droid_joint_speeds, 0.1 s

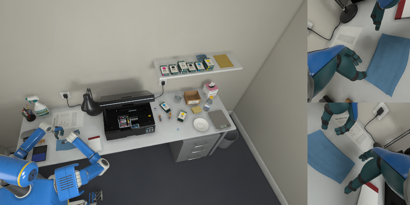R joints 23 30 -28 107 18 -85 37, 562 -156 814, -7 -2 -100, 100 2 -7, 96, tips 15 -13 123, 21 106 124, 4 107 125. L joints 51 13 -39 68 38 -80 15, 621 -2 810, -28 13 -95, -83 46 31, 34, tips 15 -22 124, 21 -71 126, 4 -71 125. Torso joints 600. Base. Camera -339 -565 2387, 59 -17 -79, -21 -98 5

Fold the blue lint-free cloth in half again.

[-0.75, 0.16, -0.05, 0.82, -0.85, 0.39, 0.43, 0.00, 0.000, 0.000, 0.000, 0.000, 0.000, 0.000, 0.000, 0.000, 0.000, -0.11, 0.10, -0.04, 0.30, 0.12, 0.17, -0.45, 0.65, 0.000, 0.000, 0.000, 0.000, 0.000, 0.000, 0.000, 0.000, 0.000, 0.000, 0.000, 0.000, 0.00]
